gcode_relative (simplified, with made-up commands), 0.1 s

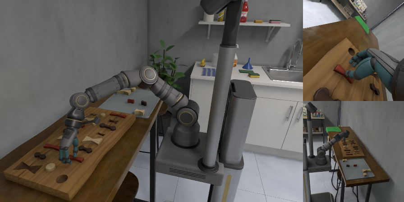R 443 384 59, 0 0 -100, 6 100 0, 22, tips 13 22 104, 21 57 106, 5 56 105. Base. Camera -6 864 580, 25 -87 -43, -96 -28 1

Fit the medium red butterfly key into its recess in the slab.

G91 G1 X0.0 Y0.0 Z0.0 A0.0 B0.0 C0.0 S21.7
M100 (index) -1.0 0.6 0.0
